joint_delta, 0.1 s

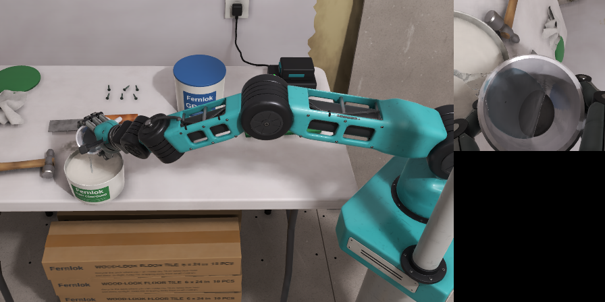R joints -41 74 50 32 3 28, 726 399 891, 85 4 -52, 52 -10 85, 65, tips 0 -39 121, 19 36 123, 0 41 123, -19 42 123. Camera -166 900 1798, 48 -54 -70, -73 -68 3

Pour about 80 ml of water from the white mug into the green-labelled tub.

R529470526430521541485t500536491i500480497m500477498r500476498
